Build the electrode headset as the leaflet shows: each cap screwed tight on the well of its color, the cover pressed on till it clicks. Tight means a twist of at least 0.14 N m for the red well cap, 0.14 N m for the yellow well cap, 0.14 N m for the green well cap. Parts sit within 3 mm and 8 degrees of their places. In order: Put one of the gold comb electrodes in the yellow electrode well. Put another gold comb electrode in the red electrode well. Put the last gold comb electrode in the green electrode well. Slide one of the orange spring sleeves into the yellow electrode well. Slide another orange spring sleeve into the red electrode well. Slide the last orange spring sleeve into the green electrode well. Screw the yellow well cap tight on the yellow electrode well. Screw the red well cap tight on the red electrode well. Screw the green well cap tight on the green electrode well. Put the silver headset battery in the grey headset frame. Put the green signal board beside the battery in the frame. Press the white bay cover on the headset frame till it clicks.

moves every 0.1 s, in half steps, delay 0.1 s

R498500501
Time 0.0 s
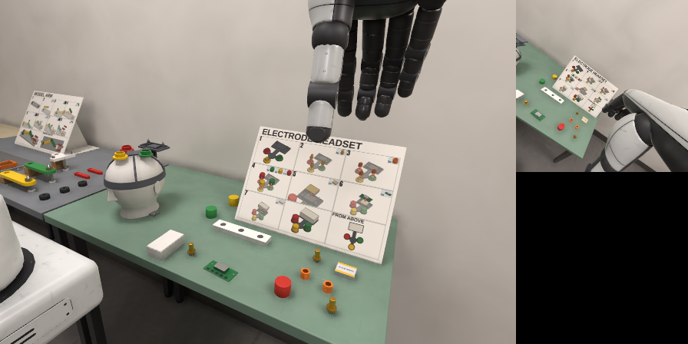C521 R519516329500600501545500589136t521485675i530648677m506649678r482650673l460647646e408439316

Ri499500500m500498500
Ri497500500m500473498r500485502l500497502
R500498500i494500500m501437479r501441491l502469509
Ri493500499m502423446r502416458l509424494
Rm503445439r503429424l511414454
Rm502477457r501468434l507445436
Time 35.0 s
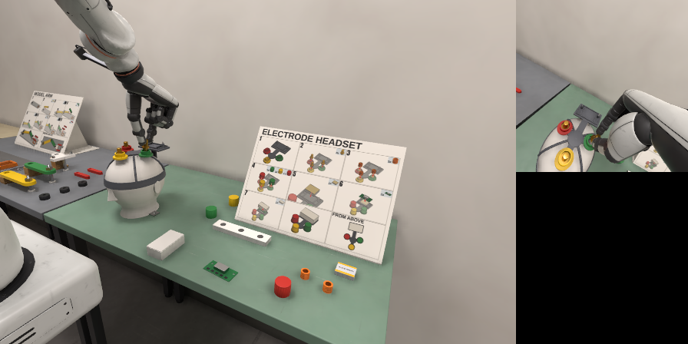C521 R419557448484598508545500589000t521551677i523579679m509564589r485561579l469560572e404439325

hold
R501502497502500499500
R500506496506500499500
R498508496
R497508497
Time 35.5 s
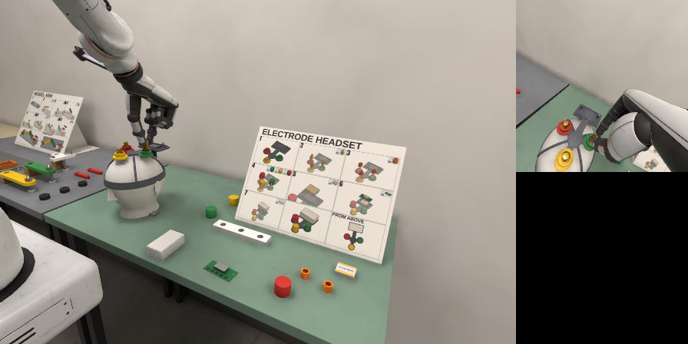C521 R419557448485598510545498589000t521551677i523579679m509564589r485561579l469560572e404439324

R497506499
R500504500
R502502499
R504502498
R501502497498500496500
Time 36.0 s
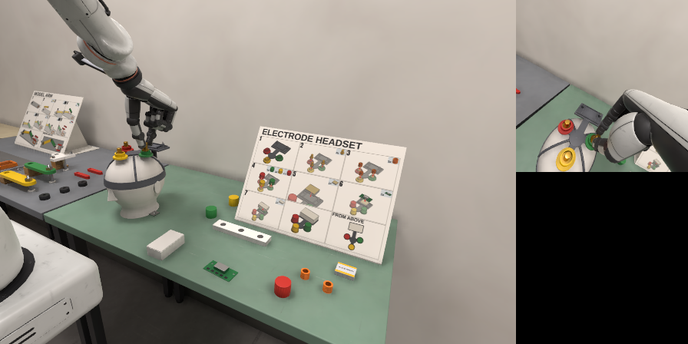C521 R418559448485598511546497589000t521551677i523579679m509564589r485561579l469560572e404439325

R497500499496500491500
R495498502493500485500
R493500503490500483500
R493500503493500484500
R495502502494500487500
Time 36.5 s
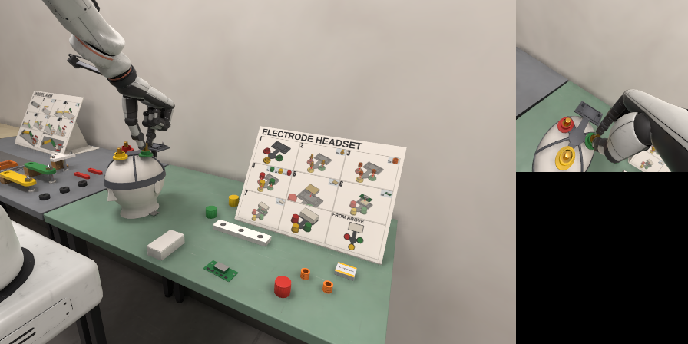C521 R418560448494600505545498589000t521551677i523579679m509564589r485561579l469560572e404439327

R496502502497500493500
R497504499
hold
R501500497
hold
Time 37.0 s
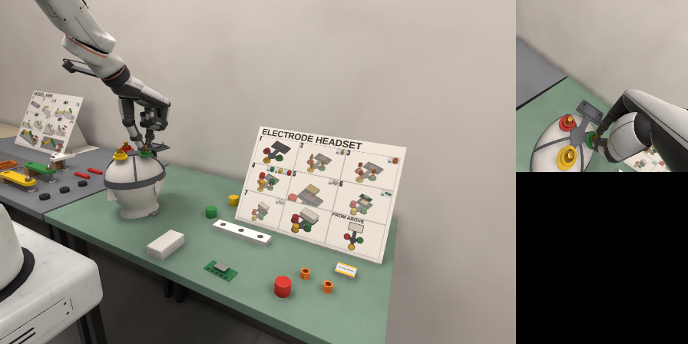C521 R417561449501600503545497589000t521551677i523579679m509564589r485561579l469560572e403440329

hold
Rt500505499i501494498
R503498497t500501500i500499500
Rt500499500i500501500
Rt500499500i500502500
R502498499t500498500i500502500
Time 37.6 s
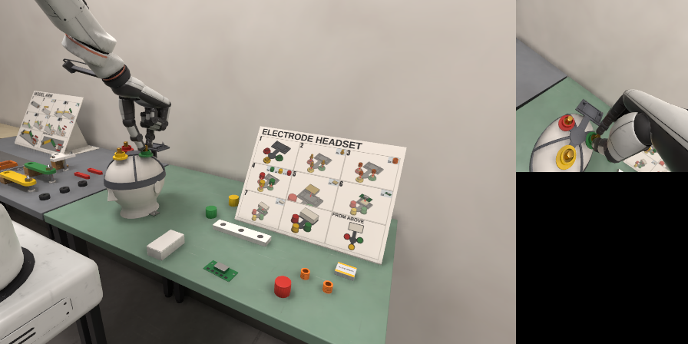C521 R417561449501600503545497589001t521550677i523580679m509564589r485561579l469560572e403440329

Rt500498500i499503500
Rt501494499i499509499m500500503r500499502l500499502
Rm500495506r501495505l501497507
Rt500498500i499506500m500499507r500499507l501498505
R501494497m500499511r500499505l501498507
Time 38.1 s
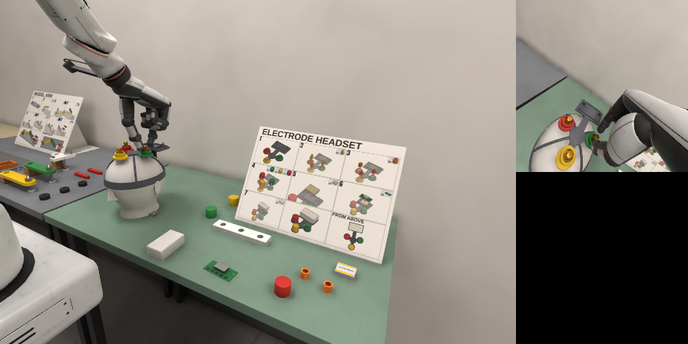C521 R418561449501600503545497589009t522544676i522587678m509563592r486559582l469558575e403440329

R501476497r500502506l500500504
R509458491500502500500t500497500i500502500m499500507
R538456476500504500500t500494500i500505500r500500503l500500502
R563466460500504500500m500500503r500500502l501500502
R580480448500504500500r500499502
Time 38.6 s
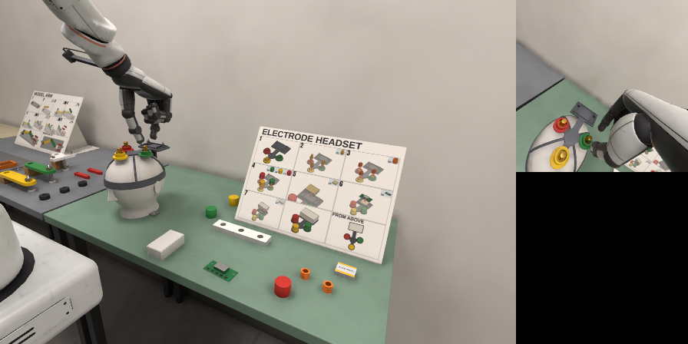C521 R421554447501600503546497589014t521541677i522591679m509562604r486559590l469557582e403439323

R584494444500506500500m500500501r500499502l501499501
R588500442500506500500l500499501
R591504439499506498500r500499502l500499501
R591506434497508499500
R588506432497508499500
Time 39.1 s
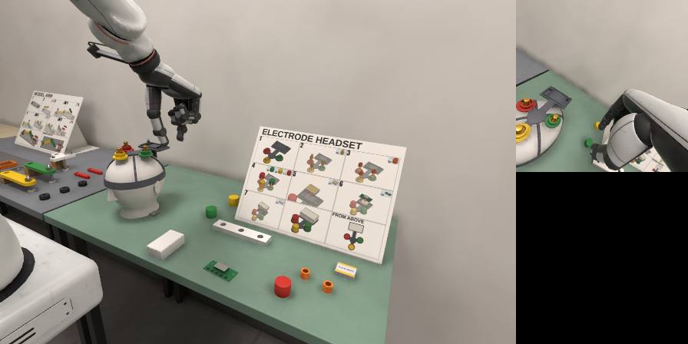C521 R444552432500600504551497586018t521538677i522594679m509562606r486558593l469556584e401439313

R589508435499508498500
R594512435498508496500
R593516440498506496500
R592518443499506498500
R592520443499508498500
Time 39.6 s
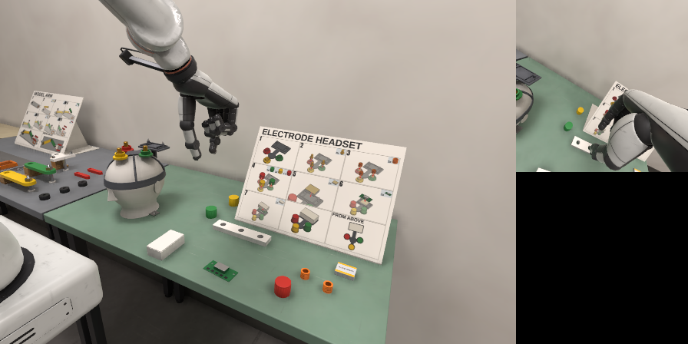C521 R468555415500600504556497583018t521538677i522594679m509562606r486557594l470556584e399439312

R589522444497508497500
R589524444497508497500
R586526443498508496500
R585530440498508496500
R581534437499508498500
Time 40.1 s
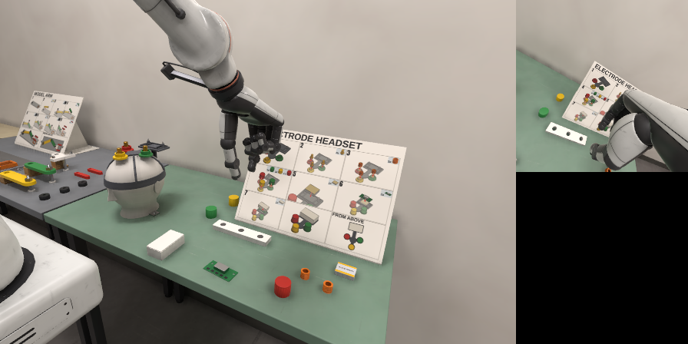C521 R493561400501600503562497578018t521538677i522594679m509562606r486557594l470556584e406439320

R580536439499506498500
R582536443498506496500
R576540446498508496500
R572548445499508498500
R571554448499506498500
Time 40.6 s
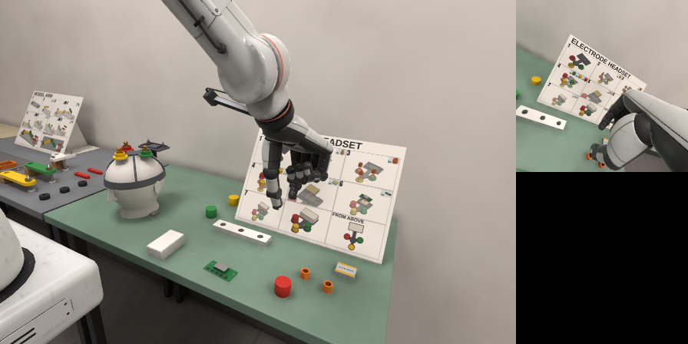C521 R515570383501600503567497574018t521538677i522594679m509562606r486557594l470556584e422441325

R570560451499506498500
R564568458498506496500
R559574465498506496500
R545582473499506498500
R530586480499506498500
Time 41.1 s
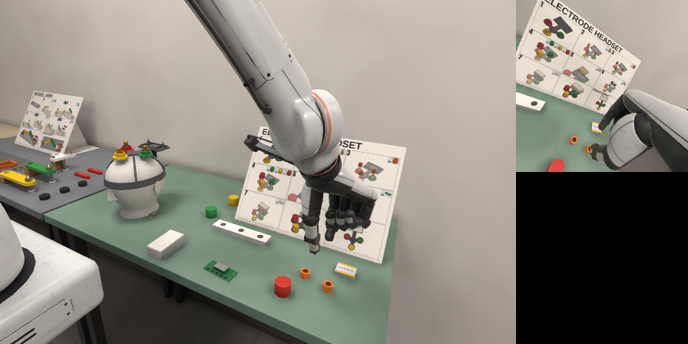C521 R534588371501600503571497570018t521538677i522594679m509562606r486557594l470556584e444449327

R516572491
R505548498498502496500
R500522500
hold
hold
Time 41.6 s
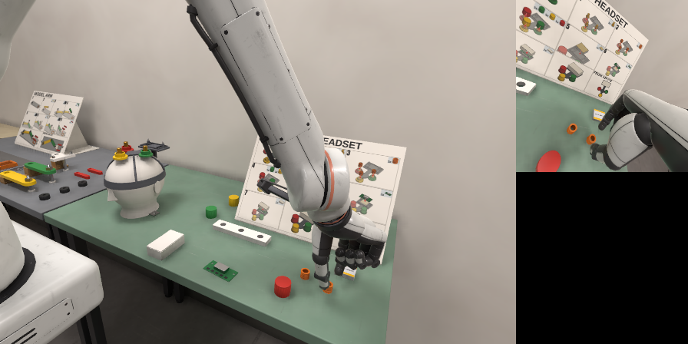C521 R539605367501600502573497568018t521538677i522594679m509562606r486557594l470556584e457458328

hold
hold
hold
R496498502
R495498504
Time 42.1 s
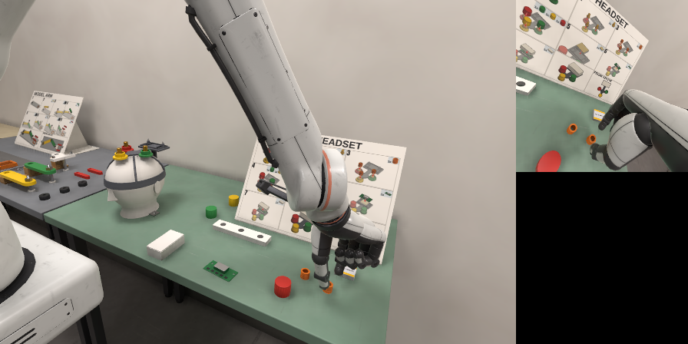C521 R539605368502600502573497568018t521538677i522594679m509562606r486557594l470556584e457458328

hold
hold
hold
R496510500
R493520499
R493524499
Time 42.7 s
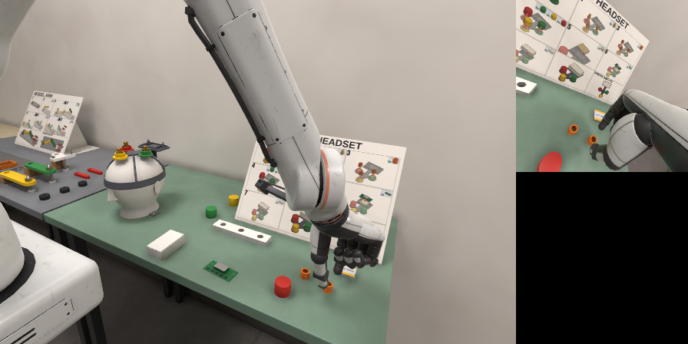C521 R538606368502600502573497568018t521538677i522594679m509562606r486557594l470556584e457458328

R496520500t500504500i500495500
R498514501t500506500i500493500
R500506500i500493500
Rt500505500i500492500
Rt500505500i501493500
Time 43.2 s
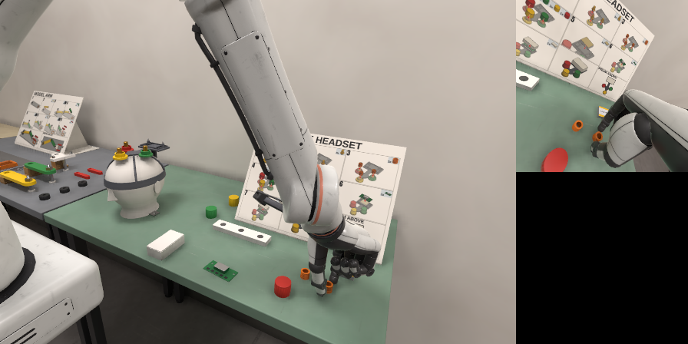C521 R538611368502600502573497568010t521543677i522588679m509562606r486557594l470556584e460461329

Rt500505500i501492500
Rt500502499i501495498
Rt500506498i501492497m500500498r500500498l501500499
Rt501511496i502489495m500499495r500500496l501501496
Rt502513496i502489496r500500496
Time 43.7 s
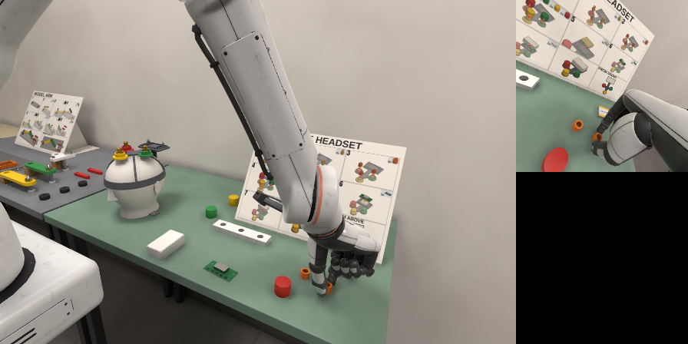C521 R538611368502600502573497568006t521545677i523582678m509562605r486557593l470556584e460461329

Rt502513497m500500495r500500496l501501496
R498494501m500500495r500500496l501501497
R496474500t501512497r500500496l500501497
R494448501m500500496r500501496l500500497
R489420505m500500496r500501496l500500497
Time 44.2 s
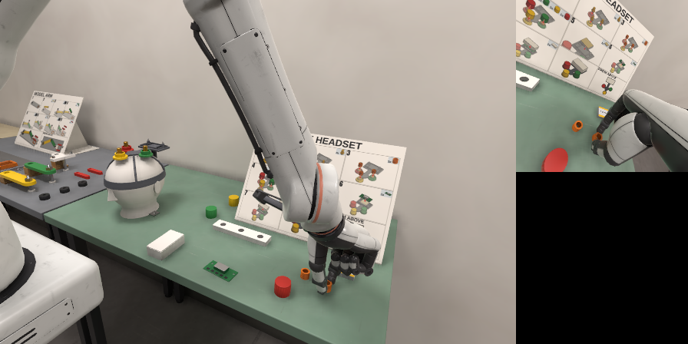C521 R537609368502600502573497568004t521546677i523582678m509562597r486557587l470558578e459460329

R481404511m500500496r500501496l500501497
R467400515m500500496r499501496l500501497
R454404519t502512497m500501496
R439412526r499502498l500501498
R429424532
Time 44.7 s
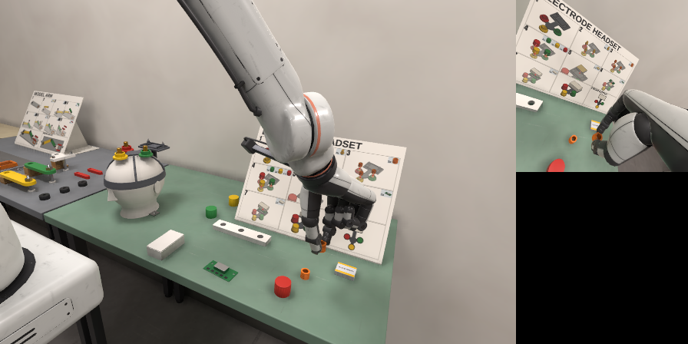C521 R531584371503600502573496568004t521546677i523582678m509562591r486559581l469559573e438447326

R422432540m500501498r500502499
R418432546
R418440546
R420450545
R418456546
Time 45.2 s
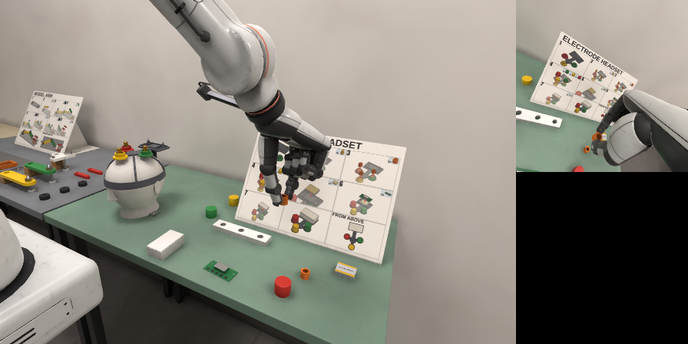C521 R510565382504600502573496568005t522546677i523582678m509564589r486561580l469559572e412439321

R418462546
R414464548500500504500
R416464547
R411468551
R406474554499498503500
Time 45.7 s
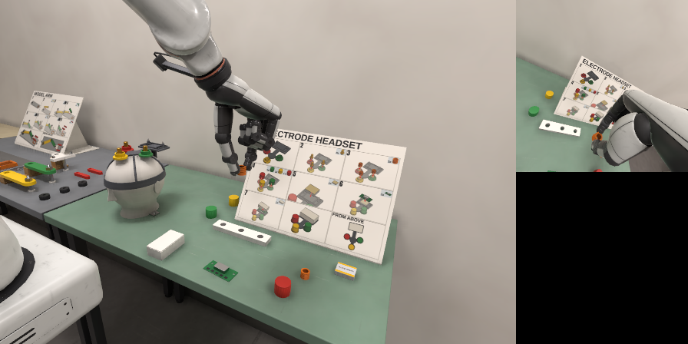C521 R488554395503600502574497568005t522546677i523582678m509564589r486561580l469559572e395439311

R405478552
R403480553500500504500
R401482554
R401484554
R405488552
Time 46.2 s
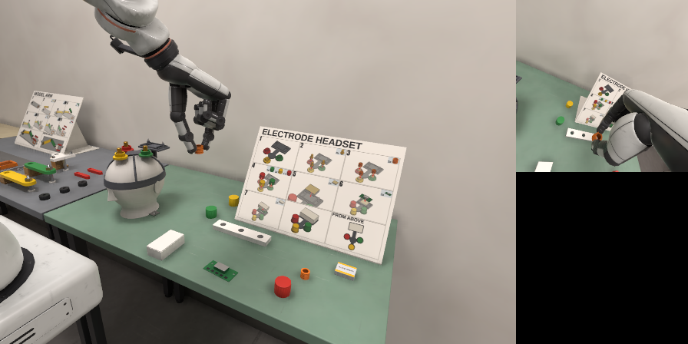C521 R462548409503600501574497568005t522546677i523582678m509564589r486561580l469559572e393441300

R406492554
R404494555
R400494556
R401496552
R403498548498498505500
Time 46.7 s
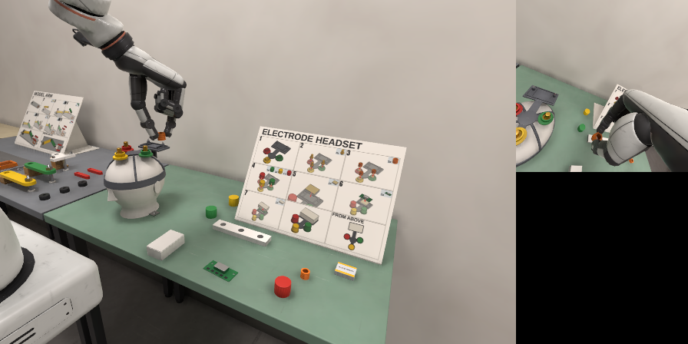C521 R436545423503600501574497568005t522546677i523582678m509564589r486561580l469559572e401440303

R403504548
R406510549
R410520548
R419532544
R443540530
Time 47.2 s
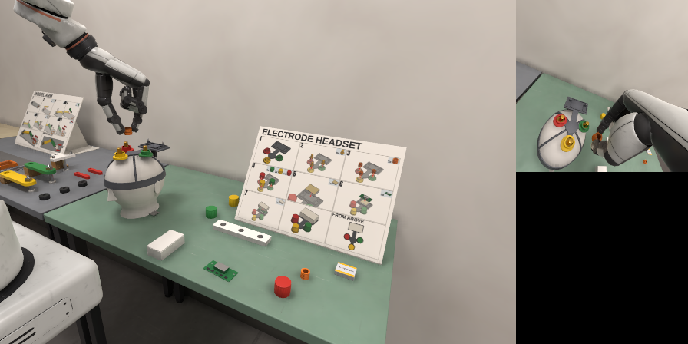C521 R410547437502600500573498568005t522546677i523582678m509564589r486561580l469559572e403439318

R472542515
R492530501
R499512498t503513496i501490497
hold
hold
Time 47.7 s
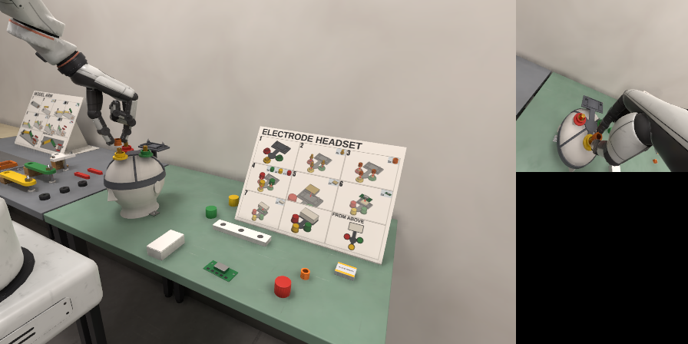C521 R402555441501600500573499568005t522546677i523582678m509564589r486561580l469559572e400439328

hold
hold
R504498498t501511497i502488497
R505500496
hold
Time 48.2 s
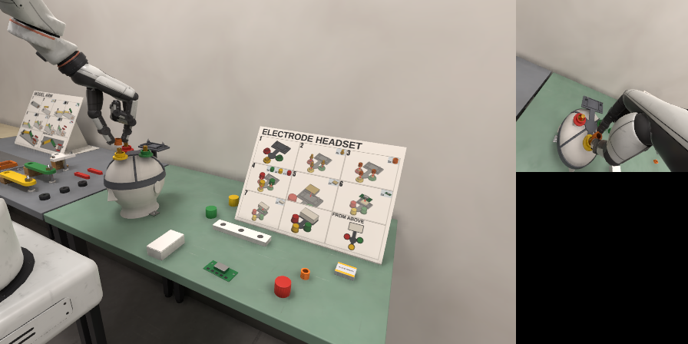C521 R402555441501600500573499568005t523547676i523583679m509564588r486561580l469559572e401439327

hold
hold
R501500497503500497500
R499504494505500491500
R499506492505500491500t500511497
R498506496
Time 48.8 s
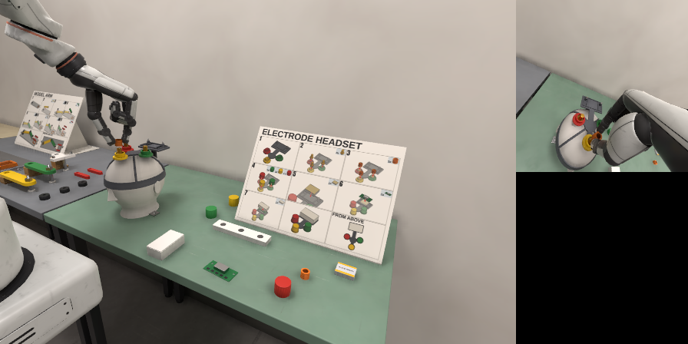C521 R402556441504600502573496568005t523547676i523583679m509564588r486561580l469559572e400439327

R500506500
R502506499
R503508497503500503500
R504510494508500507500
R506510493509500511500
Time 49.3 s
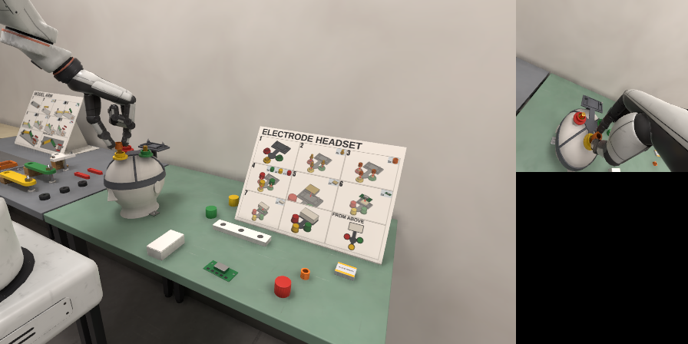C521 R402558440505600504573494568005t523547676i523583679m509564588r486561580l469559572e400439328

R506510495511500510500
R504508494508500507500
R500506496
R501504497
R503504497
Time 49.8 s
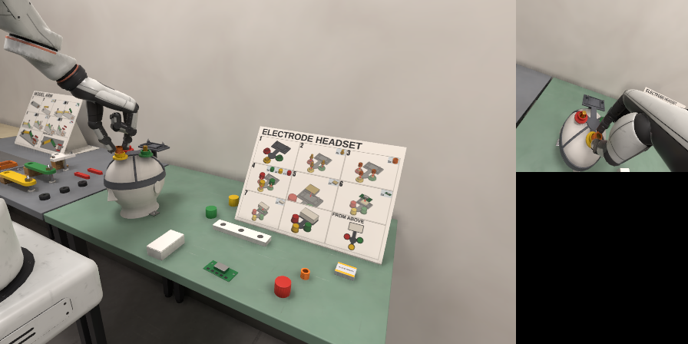C521 R402561440498599511573494568005t523547676i523583679m509564588r486561580l469559572e401439325

R503502497498500496500
R502498499500500500500
R501500497
Rt500511497i502487495
hold
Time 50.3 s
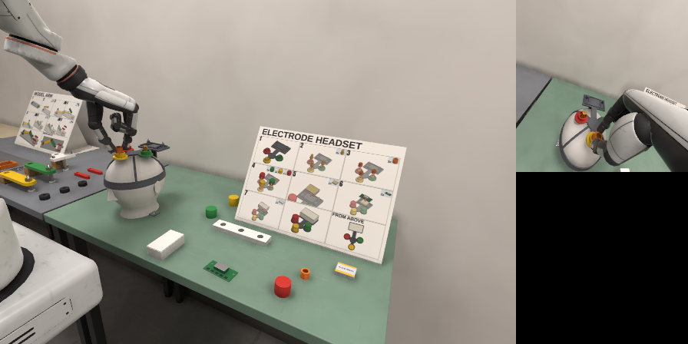C521 R402561440498599511573494568004t523547676i523583679m509564588r486561580l469559572e401439325

hold
hold
hold
R504498498503500501500
R504494500504500505500
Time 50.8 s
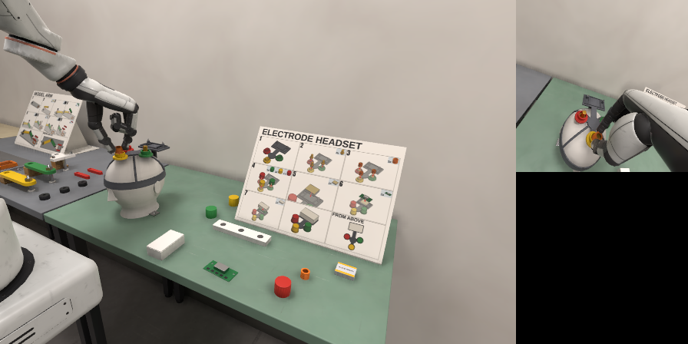C521 R402561440498599511573494568005t523547676i523583678m509564588r486561580l469559572e401439325

R504496500504500505500
R504500500
hold
R502500499
R501500497
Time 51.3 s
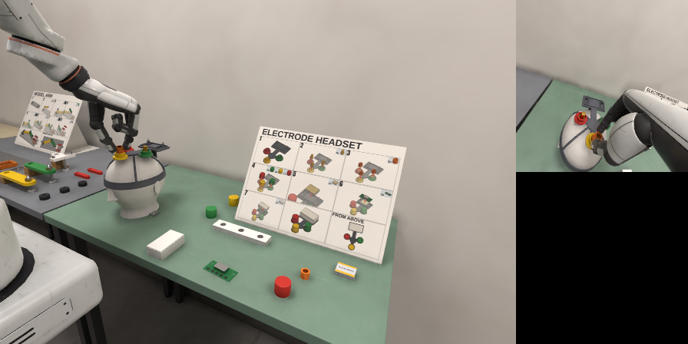C521 R403561440495599514573494568005t522547676i523582678m509564588r486561580l469559572e402439324

R503502497
R500502496498500496500
R498500496495500494500
R496500502492500493500
R498502505487500491500
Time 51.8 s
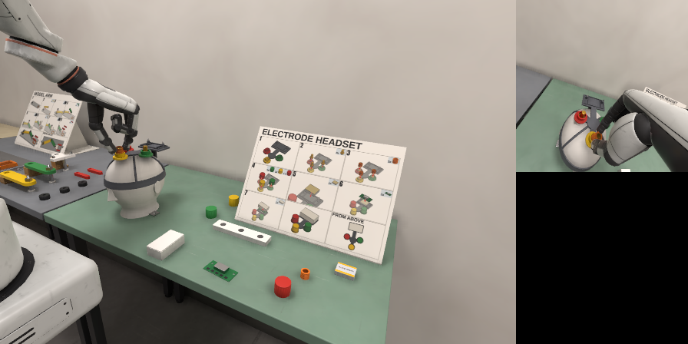C521 R403561440498599512573493568005t522547676i523582678m509564588r486561580l469559572e401439325

R498504505490500492500
R499506503
hold
R501500497
hold
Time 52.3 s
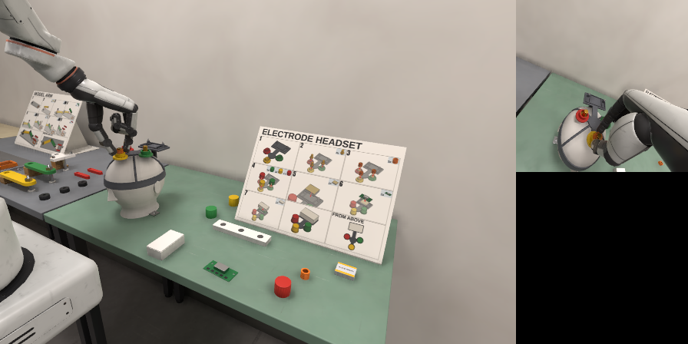C521 R402563441503600506573494568005t522547676i523582678m509564588r486561580l469559572e400440330

hold
R502498499t500510497i501489497
Rt500505499i500495499
R502498499t500499500i500501500
hold
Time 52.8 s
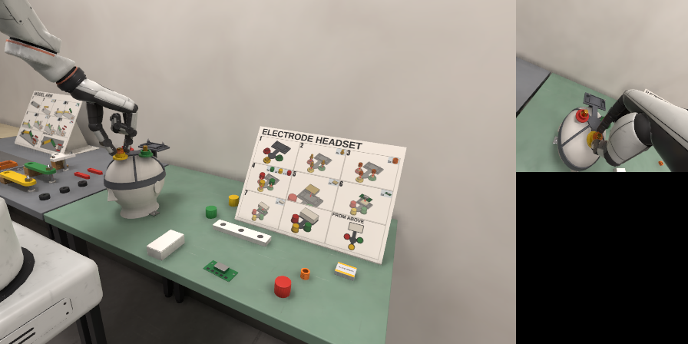C521 R402563441503600506573494568005t522547676i522583679m509564588r486561580l469559572e400440330

Rt500498500i500501500
Rt500498500i500502500
Rt501496500i500504500
Rt500495500i499507499m500498507r500499502l501498505
Rt500497500m500499506r500497509l500498504
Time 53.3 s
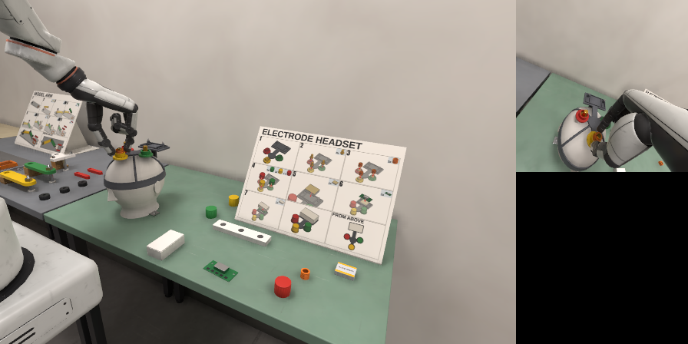C521 R402563441503600506573494568012t522542677i523587679m509564589r486561580l469559572e400440330

R501492497t499500500m500499511r500498506l501497508
R503476497m500500506r500499504l500499505
R510460493t499498500i499503500m500500503r500500503l500500504
R534462482500504500500t500497500m500500503l500500502
R558472469498508501500r500500503l501500502
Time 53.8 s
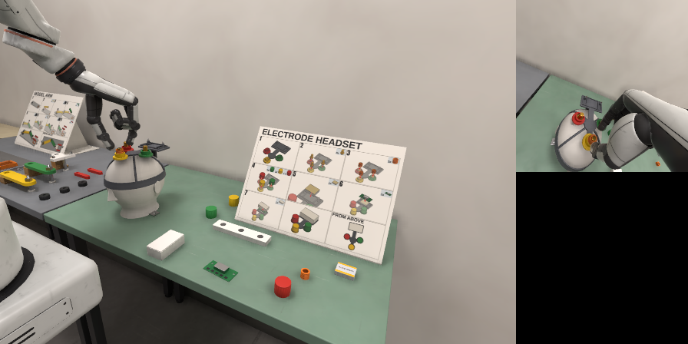C521 R404557440503600506573494568016t521540677i522593678m509562599r486558588l469557581e401439326

R580488459498510501500m499500503r500500503l501500502
R593498453500512500500m499500503r500500503l501500502
R594508451499514498500m500500503r500500503
R592514451499514498500m500500503r500499502l500499501
R596522454499514498500l500499501
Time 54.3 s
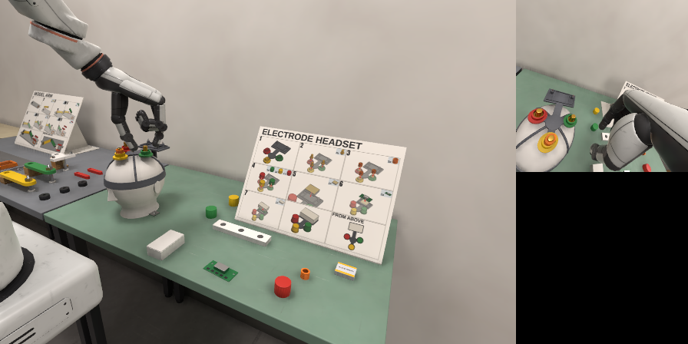C521 R427556428503600505580495560019t521538677i521595678m509561604r486558593l470556584e403439314

R596524454499516498500
R595528452498516496500
R589530453498516496500
R589530453499516498500
R589528453501516497500
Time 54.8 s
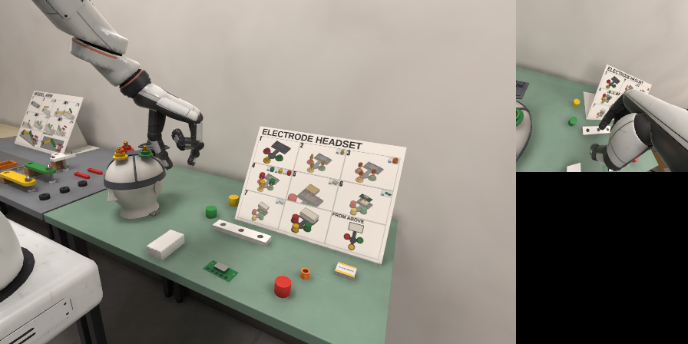C521 R452563416502600503588496548019t521538677i521595678m509561605r486557594l470555585e402439313

R592530451500518496500
R592534451498518496500
R588536451498516496500
R588536451498516496500
R587536454498518496500
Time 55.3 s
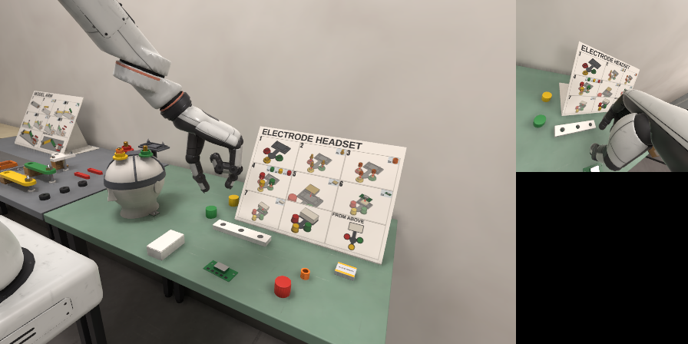C521 R477573403502600503594497534019t521538677i521595678m509561605r486557594l470555585e405439320

R588536456498518496500
R586538457498516496500
R583540456501516497500
R583542456501516497500
R583544460498514496500
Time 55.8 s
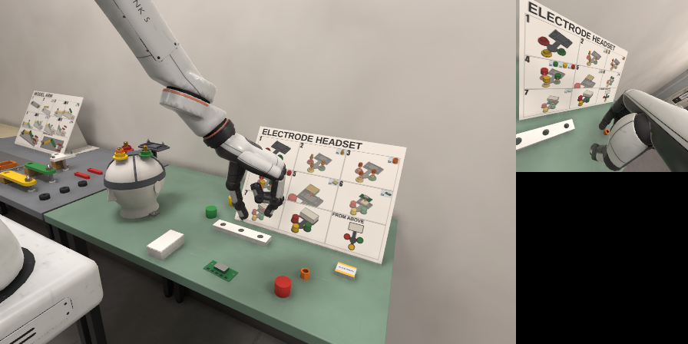C521 R501584390502600502598498520019t521538677i521595678m509561605r486557594l470555585e417441331

R584546462498514496500
R584550462498514496500
R577552463498514496500
R567552469501512497500
R542548481501508497500
